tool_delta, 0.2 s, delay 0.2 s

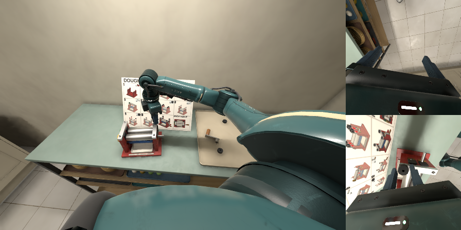R -90 406 402, -1 100 1, 43 1 -90, 34. L -486 309 -89, 0 100 0, -48 0 -88, 110. Base. Head -31 43. Camera 561, 0 69 73, 100 0 0

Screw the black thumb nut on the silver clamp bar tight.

R501500500500500398500 L500500500 B500500500
